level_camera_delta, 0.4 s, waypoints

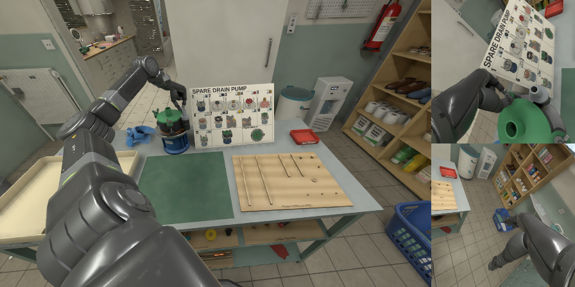R 499 113 -58, 0 100 0, 71 0 71, 96, tips 15 -12 123, 21 106 124, 4 106 125, -13 107 122, -28 104 102. L -172 356 679, 1 100 0, -69 1 -72, 3, tips 25 -34 124, 15 -59 126, 7 -45 64, -10 -42 57, -22 -42 52. Base. Head 45 40. Camera 562, -1 66 75, 100 2 0

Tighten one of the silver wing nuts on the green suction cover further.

R500500501 L500500500500512500497t491498500i500503499m500501504r500502504l501501502 B500500500
